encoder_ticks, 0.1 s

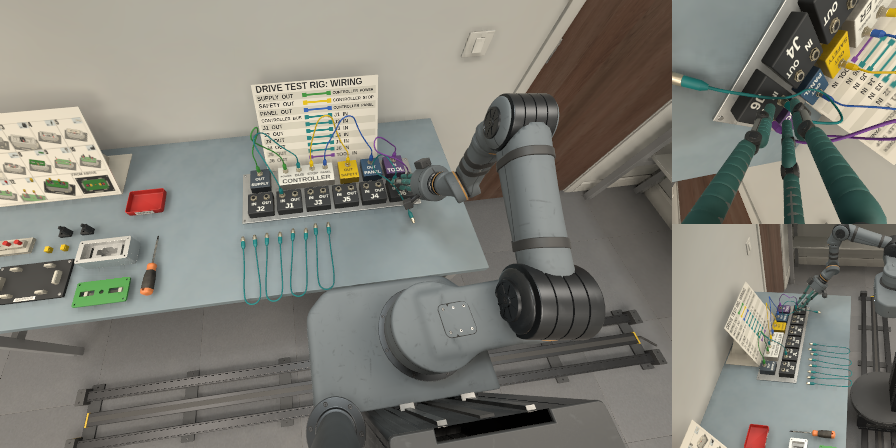R joints 88 -80 68 110 -16 -46 39, 564 -141 87, 61 21 -76, 3 96 29, 28. Torso joints 893. Base. Head -8 62. Camera 4 159 907, 46 -7 -88, -14 -99 0
3050,1142,2825,3305,1861,1526,2497,28,893,0,0,2048,1956,2754

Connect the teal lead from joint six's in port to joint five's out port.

2995,1151,2689,3366,1859,1748,2381,31,893,0,0,2048,1955,2753
